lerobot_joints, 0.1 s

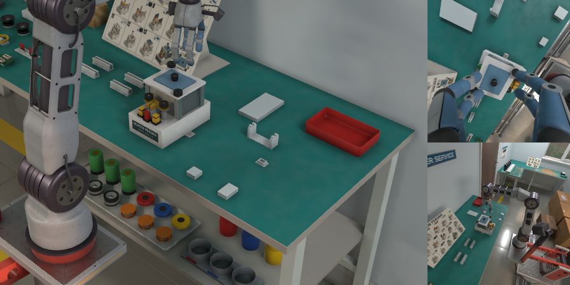R joints 2 5 93 1 82 152, 770 -14 238, -1 2 -100, -90 -43 0, 58, tips 18 -37 146, 18 37 147, -18 37 147, -18 -37 146. Torso joints 156. Base. Camera -389 -1053 1100, 62 51 -59, 64 -76 2
{"j1.pos": 2.4, "j2.pos": 5.3, "j3.pos": 93.0, "j4.pos": 1.1, "j5.pos": 82.3, "j6.pos": 152.1, "grip.pos": 46, "thumb_x.pos": 18.4, "thumb_y.pos": -36.9, "thumb_z.pos": 146.5, "index_x.pos": 18.4, "index_y.pos": 36.7, "index_z.pos": 146.6, "middle_x.pos": -18.4, "middle_y.pos": 37.0, "middle_z.pos": 146.6, "ring_x.pos": -18.4, "ring_y.pos": -36.7, "ring_z.pos": 146.4, "t1.pos": 155.5, "forward.pos": 0.0, "left.pos": 0.0, "turn_left.pos": 0.0}

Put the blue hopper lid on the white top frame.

{"j1.pos": 3.8, "j2.pos": 5.7, "j3.pos": 91.0, "j4.pos": 0.6, "j5.pos": 83.9, "j6.pos": 151.8, "grip.pos": 52, "thumb_x.pos": 18.4, "thumb_y.pos": -41.9, "thumb_z.pos": 146.5, "index_x.pos": 18.4, "index_y.pos": 41.7, "index_z.pos": 146.6, "middle_x.pos": -18.4, "middle_y.pos": 42.0, "middle_z.pos": 146.6, "ring_x.pos": -18.4, "ring_y.pos": -41.7, "ring_z.pos": 146.4, "t1.pos": 155.5, "forward.pos": 0.0, "left.pos": 0.0, "turn_left.pos": 0.0}
